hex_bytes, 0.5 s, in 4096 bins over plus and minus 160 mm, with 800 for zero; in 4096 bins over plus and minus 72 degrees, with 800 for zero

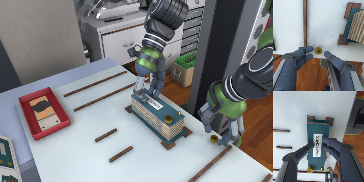R 27 352 450, 0 100 0, 69 0 72, 20, tips 0 -19 146, 12 18 146, -12 17 146. L 201 403 340, 1 100 -2, -59 2 80, 28, tips 0 23 145, 12 -22 147, -12 -22 147. Base. Camera 446, -2 60 80, 100 3 0

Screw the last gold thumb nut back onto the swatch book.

800800800800800800D7580080080080080080080080080080880E899800800800C6A800800800800800800800800800800800800
